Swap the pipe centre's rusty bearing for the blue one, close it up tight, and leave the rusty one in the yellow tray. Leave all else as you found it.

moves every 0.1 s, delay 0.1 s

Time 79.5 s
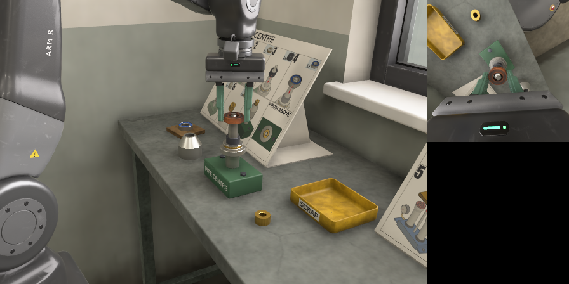C523 R509569443500600500400500506041e448468388

R499490499
R500490499
R500490499
R500491499
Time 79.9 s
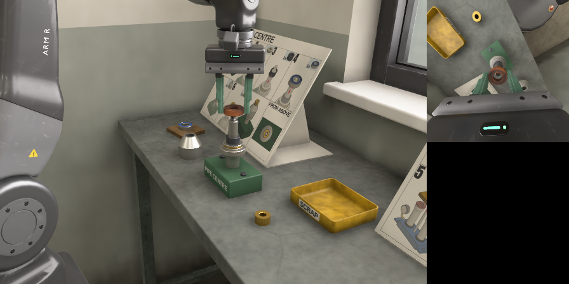C523 R509565443500600500400500506041e447467387

R499493499
R499495499
hold
hold
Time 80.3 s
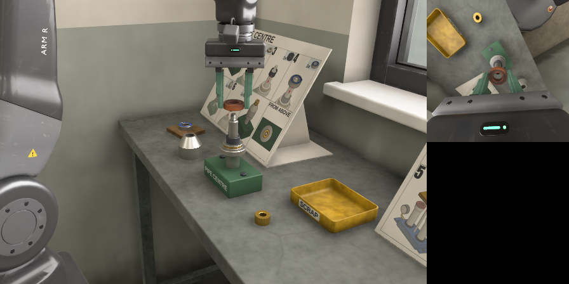C523 R509563443500600500400500506041e446467386

hold
R504499496
R509498493
R517498489
R523499485
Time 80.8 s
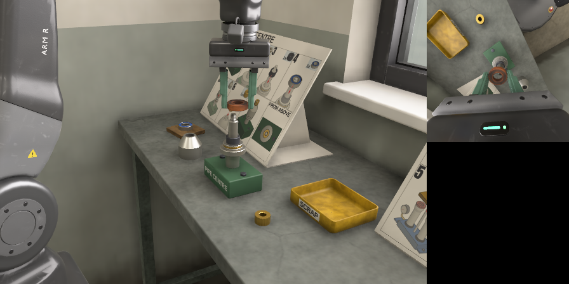C523 R512562441500600500400500506041e447467385

R528500482
R531501480
R534503479
R534505479499500499500
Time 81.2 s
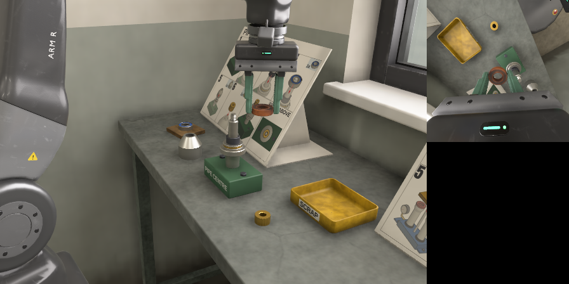C523 R526563432499600500400499506041e454469386

R533507479
R531510479
R529515480
R527519481
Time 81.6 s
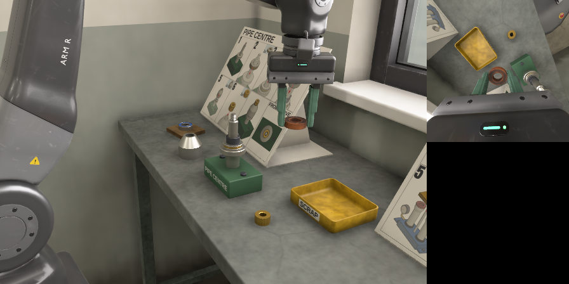C523 R538567424500600500400500506041e461471387

R524523483
R521527485
R518530488
R516533490
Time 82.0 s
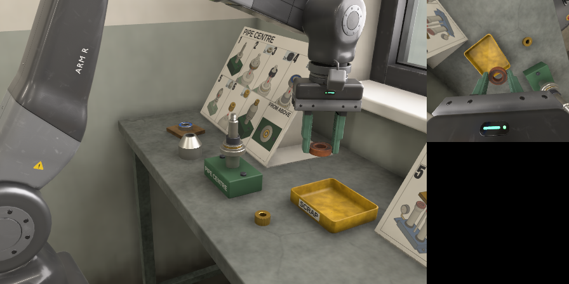C523 R548578418500600500400500506041e471475388

R512535492
R507536494
R504533496
R502529497
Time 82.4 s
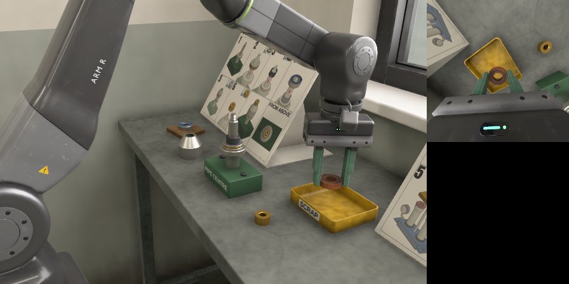C523 R553593414500600500400500506041e480481391

R500522499
R499515499
R499509500
R500506500
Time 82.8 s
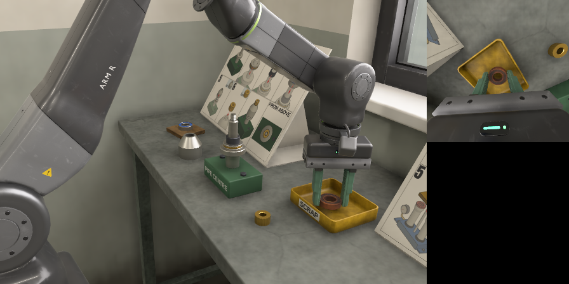C523 R554602414500600500400500506041e484484393

R499504500
R499503499
R499502499
R499502500
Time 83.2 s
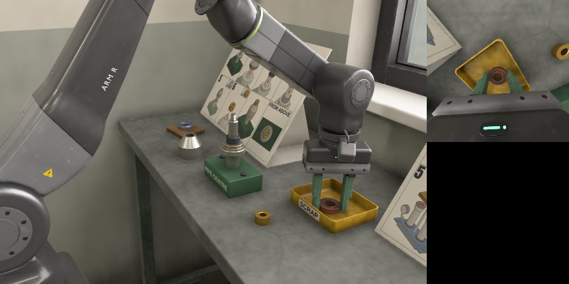C523 R554604414500600500400500506041e486486394

hold
hold
hold
R499501500500500500515
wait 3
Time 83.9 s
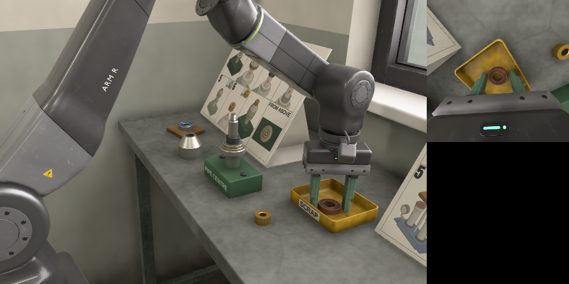C523 R554605414500600499400500506056e486486394

hold
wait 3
R499494500
R499489500
R498482501
